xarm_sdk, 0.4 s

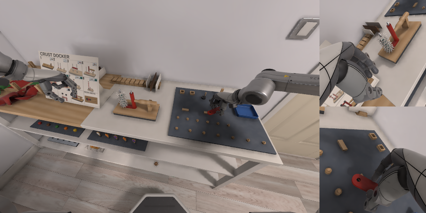R 559 -304 64, 0 0 -100, 94 35 0, 11, tips 17 32 123, 19 69 124, 7 49 68, -11 46 61. L 511 406 204, 0 0 -100, -78 62 0, 30, tips 15 -28 135, 26 -74 136, 7 -74 135, -11 -44 71. Base. Head 0 46. Camera 135 0 531, 70 0 -72, 0 -100 0
right.set_servo_cartesian([559.0, -304.3, 63.7, -180.0, 0.1, 110.4])
right.set_gripper_position(87)
right.move_thumb(16.6, 32.1, 122.5)
right.move_index(18.6, 69.1, 123.8)
right.move_middle(6.8, 48.9, 67.8)
right.move_ring(-10.9, 46.1, 60.7)
left.set_servo_cartesian([510.7, 405.7, 203.9, -179.9, 0.0, -128.6])
left.set_gripper_position(245)
left.move_thumb(14.7, -27.6, 134.7)
left.move_index(25.5, -73.7, 135.9)
left.move_middle(6.7, -73.5, 135.4)
left.move_ring(-10.9, -43.7, 71.0)
base.move(0.0, 0.0, 0.0)
head.move(0.1, 45.7)

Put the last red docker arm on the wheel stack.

right.set_servo_cartesian([567.3, -239.0, 91.5, -180.6, -0.4, 105.4])
right.set_gripper_position(0)
right.move_thumb(16.6, 40.4, 120.1)
right.move_index(19.4, 60.8, 120.4)
right.move_ring(-10.9, 46.2, 60.6)
left.set_servo_cartesian([510.8, 405.9, 203.8, -179.8, -0.1, -128.6])
left.set_gripper_position(244)
left.move_thumb(14.9, -27.6, 134.7)
left.move_ring(-10.9, -43.8, 71.0)
base.move(0.1, 0.2, 0.0)
head.move(0.2, 45.6)
